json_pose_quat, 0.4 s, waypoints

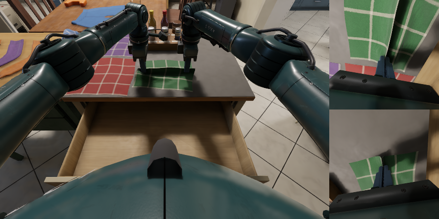R 634 -94 785, 0 0 -100, -100 3 0, 2. L 639 90 781, 1 0 -100, -100 2 -1, 2. Base. Head 0 52. Camera 104 0 1182, 62 0 -79, 0 -100 0
{"right": {"position": [0.634, -0.094, 0.785], "rotation": [0.001, 0.698, -0.716, 0.002], "gripper": 0.002}, "left": {"position": [0.639, 0.090, 0.781], "rotation": [0.002, -0.701, 0.713, -0.002], "gripper": 0.002}, "base": [0.000, 0.000, 0.000], "head": [0.000, 0.908]}

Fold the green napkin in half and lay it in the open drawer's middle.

{"right": {"position": [0.630, -0.094, 0.824], "rotation": [0.002, 0.698, -0.716, 0.001], "gripper": 0.003}, "left": {"position": [0.634, 0.090, 0.818], "rotation": [-0.001, -0.698, 0.717, 0.001], "gripper": 0.003}, "head": [0.001, 0.908]}
